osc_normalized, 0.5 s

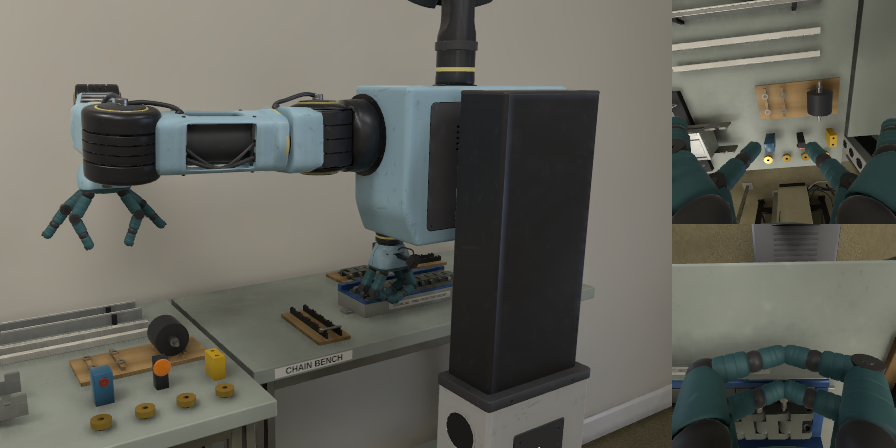R 293 -59 28, 0 0 -100, 0 100 0, 0, tips 19 -5 108, 19 5 108, -19 5 108, -19 -5 108. L 372 475 221, 0 0 -100, -11 -99 0, 112, tips 19 92 115, 19 -92 115, -19 -32 131, -19 31 132. Base. Camera -739 708 483, 83 -51 -22, -52 -85 1

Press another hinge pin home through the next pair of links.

[0.065, 0.002, -0.002, 0.000, 0.000, 0.000, 1.00, 0.000, 0.000, 0.000, 0.000, 0.000, 0.000, 0.000, 0.000, 0.000, 0.000, 0.000, 0.000, -0.004, 0.000, 0.001, 0.000, 0.000, 0.000, -1.00, 0.000, 0.000, 0.000, 0.000, 0.000, 0.000, 0.000, 0.000, 0.000, 0.000, 0.000, 0.000, -0.002, 0.000, 0.000]
